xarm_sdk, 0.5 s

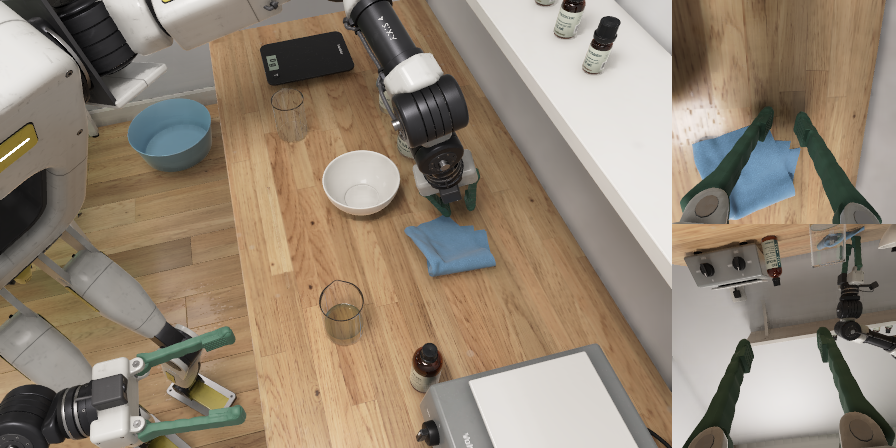R 513 6 191, 70 72 -2, -72 70 0, 90. L 613 528 27, 12 36 -92, 78 54 31, 30. Camera 792 -105 828, -36 48 -80, 85 53 -6
right.set_servo_cartesian([512.8, 6.2, 191.0, -175.9, 88.9, -130.1])
right.set_gripper_position(618)
left.set_servo_cartesian([613.3, 528.1, 26.6, 161.4, -12.8, 128.9])
left.set_gripper_position(205)

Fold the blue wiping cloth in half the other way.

right.set_servo_cartesian([513.0, 6.2, 190.9, -176.1, 88.9, -130.3])
left.set_servo_cartesian([630.0, 533.1, 23.4, 161.4, -12.8, 128.9])
